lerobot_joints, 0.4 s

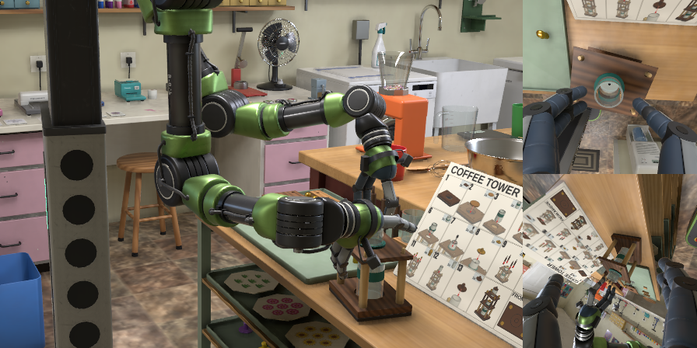R joints 71 -6 104 82 -88 133, 379 -442 226, 57 54 -62, -81 22 -55, 126, tips 0 -75 146, 12 74 147, -12 74 147. L joints -43 27 79 25 -75 141, 485 -220 205, -1 1 -100, 13 -99 -2, 63, tips 0 41 146, 12 -39 146, -12 -39 147. Torso joints 710. Base. Camera -198 -1606 725, 28 92 -27, 96 -29 2
{"right_j1.pos": 70.8, "right_j2.pos": -5.9, "right_j3.pos": 104.3, "right_j4.pos": 82.4, "right_j5.pos": -87.6, "right_j6.pos": 132.8, "right_grip.pos": 100, "right_thumb_x.pos": 0.0, "right_thumb_y.pos": -74.9, "right_thumb_z.pos": 145.6, "right_index_x.pos": 11.5, "right_index_y.pos": 73.6, "right_index_z.pos": 146.7, "right_middle_x.pos": -11.5, "right_middle_y.pos": 73.6, "right_middle_z.pos": 146.7, "left_j1.pos": -43.2, "left_j2.pos": 26.9, "left_j3.pos": 78.7, "left_j4.pos": 24.6, "left_j5.pos": -74.9, "left_j6.pos": 141.2, "left_grip.pos": 50, "left_thumb_x.pos": 0.0, "left_thumb_y.pos": 40.5, "left_thumb_z.pos": 145.8, "left_index_x.pos": 11.5, "left_index_y.pos": -39.3, "left_index_z.pos": 146.5, "left_middle_x.pos": -11.5, "left_middle_y.pos": -39.0, "left_middle_z.pos": 146.5, "t1.pos": 709.6, "forward.pos": 0.0, "left.pos": 0.0, "turn_left.pos": 0.0}

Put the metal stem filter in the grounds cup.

{"right_j1.pos": 70.8, "right_j2.pos": -5.9, "right_j3.pos": 104.3, "right_j4.pos": 82.4, "right_j5.pos": -87.6, "right_j6.pos": 132.8, "right_grip.pos": 100, "right_thumb_x.pos": 0.0, "right_thumb_y.pos": -74.8, "right_thumb_z.pos": 145.6, "right_index_x.pos": 11.5, "right_index_y.pos": 73.6, "right_index_z.pos": 146.8, "right_middle_x.pos": -11.5, "right_middle_y.pos": 73.6, "right_middle_z.pos": 146.8, "left_j1.pos": -42.5, "left_j2.pos": 25.8, "left_j3.pos": 80.6, "left_j4.pos": 24.7, "left_j5.pos": -75.9, "left_j6.pos": 141.3, "left_grip.pos": 35, "left_thumb_x.pos": 0.0, "left_thumb_y.pos": 28.5, "left_thumb_z.pos": 145.8, "left_index_x.pos": 11.5, "left_index_y.pos": -27.3, "left_index_z.pos": 146.5, "left_middle_x.pos": -11.5, "left_middle_y.pos": -27.2, "left_middle_z.pos": 146.5, "t1.pos": 709.6, "forward.pos": 0.0, "left.pos": 0.0, "turn_left.pos": 0.0}
